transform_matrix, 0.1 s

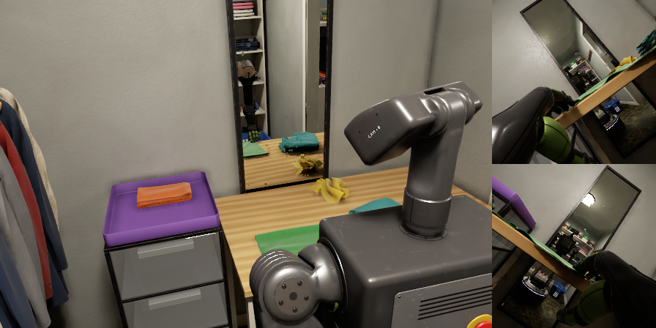R 431 -126 771, 79 17 -59, 57 12 81, 71, tips 16 11 126, 21 97 127, 4 96 125, -12 95 122, -27 93 108. L 429 121 771, 78 -16 -60, -59 13 -80, 88, tips 15 4 125, 21 -99 126, 4 -98 125, -13 -99 122, -27 -97 106. Base. Camera -411 350 1580, 90 -17 -40, -21 -98 -6
right matrix: -0.206 0.572 0.794 0.431 0.978 0.123 0.165 -0.126 -0.003 0.811 -0.585 0.771; gripper: 0.071; thumb: 0.016 0.011 0.126; index: 0.021 0.097 0.127; middle: 0.004 0.096 0.125; ring: -0.012 0.095 0.122; little: -0.027 0.093 0.108
left matrix: -0.207 -0.589 0.781 0.429 -0.978 0.128 -0.163 0.121 -0.004 -0.798 -0.602 0.771; gripper: 0.088; thumb: 0.015 0.004 0.125; index: 0.021 -0.099 0.126; middle: 0.004 -0.098 0.125; ring: -0.013 -0.099 0.122; little: -0.027 -0.097 0.106
base: 0.000 0.000 0.000

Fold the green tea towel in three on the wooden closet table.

right matrix: -0.206 0.575 0.791 0.431 0.978 0.125 0.165 -0.126 -0.004 0.808 -0.589 0.770; gripper: 0.088; thumb: 0.015 -0.005 0.124; index: 0.021 0.098 0.125; middle: 0.004 0.099 0.125; ring: -0.013 0.099 0.122; little: -0.028 0.099 0.106
left matrix: -0.207 -0.589 0.781 0.429 -0.978 0.127 -0.164 0.121 -0.003 -0.798 -0.603 0.771; gripper: 0.087; index: 0.021 -0.098 0.126; little: -0.027 -0.099 0.105
